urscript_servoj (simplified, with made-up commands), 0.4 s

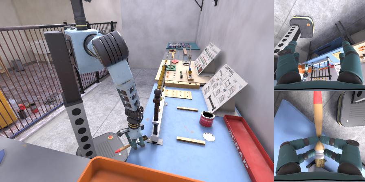R joints 39 107 -113 115 59 -22 -60, 106 -483 26, -5 0 -100, 7 100 0, 1, tips 19 -9 108, 19 8 108, -19 18 108, -19 -17 107. L joints 55 106 -61 107 -60 81 1, 340 438 304, 1 -38 -93, 100 3 0, 112, tips 18 66 131, 19 -66 131, -19 -66 131, -19 66 131. Torso joints 755. Base. Camera -121 -921 618, 44 76 -47, 86 -52 -3
right: servoj([0.6745, 1.8613, -1.9747, 2.0081, 1.0316, -0.3881, -1.0483])
right: rq_move(253)
right: set_thumb([0.019, -0.009, 0.108])
right: set_index([0.019, 0.008, 0.108])
right: set_middle([-0.019, 0.018, 0.108])
right: set_ring([-0.019, -0.017, 0.107])
left: servoj([0.9518, 1.8569, -1.0640, 1.8634, -1.0460, 1.4199, 0.0160])
left: rq_move(0)
left: set_thumb([0.018, 0.066, 0.131])
left: set_index([0.019, -0.066, 0.131])
left: set_middle([-0.019, -0.066, 0.131])
left: set_ring([-0.019, 0.066, 0.131])
set_torso([0.755])
set_base([0.000, 0.000, 0.0000])

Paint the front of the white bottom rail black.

right: servoj([0.6573, 1.9109, -1.9331, 2.0434, 1.0899, -0.4067, -1.1126])
right: rq_move(255)
right: set_thumb([0.019, 0.000, 0.101])
right: set_index([0.019, -0.006, 0.095])
right: set_middle([-0.019, -0.001, 0.092])
right: set_ring([-0.019, 0.000, 0.094])
left: servoj([0.9517, 1.8572, -1.0645, 1.8633, -1.0457, 1.4195, 0.0151])
set_base([0.000, 0.000, -0.0001])
